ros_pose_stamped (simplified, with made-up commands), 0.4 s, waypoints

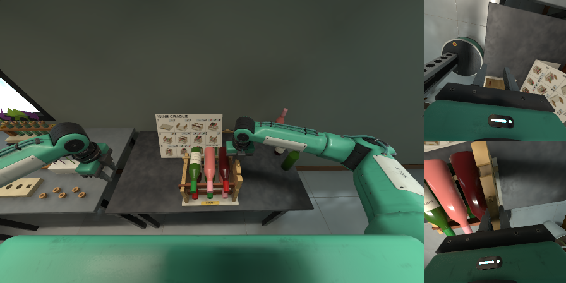R 494 -113 263, 0 0 -100, 1 -100 0, 18. L 400 399 321, 0 0 -100, 100 2 0, 38. Base. Head 0 49. Camera 132 1 826, 65 0 -76, 0 -100 0
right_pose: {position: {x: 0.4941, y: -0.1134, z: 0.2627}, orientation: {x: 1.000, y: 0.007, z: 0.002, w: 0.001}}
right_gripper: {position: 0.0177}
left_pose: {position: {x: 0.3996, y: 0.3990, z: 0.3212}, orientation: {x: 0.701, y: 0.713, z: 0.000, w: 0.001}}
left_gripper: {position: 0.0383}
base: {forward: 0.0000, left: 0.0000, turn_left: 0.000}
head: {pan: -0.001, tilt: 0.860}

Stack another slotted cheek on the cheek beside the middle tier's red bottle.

right_pose: {position: {x: 0.4938, y: -0.1146, z: 0.2524}, orientation: {x: 1.000, y: 0.007, z: 0.002, w: 0.001}}
right_gripper: {position: 0.0000}
left_pose: {position: {x: 0.4000, y: 0.3994, z: 0.3209}, orientation: {x: 0.701, y: 0.713, z: 0.000, w: 0.001}}
base: {forward: -0.0001, left: 0.0000, turn_left: 0.000}
head: {pan: 0.001, tilt: 0.862}
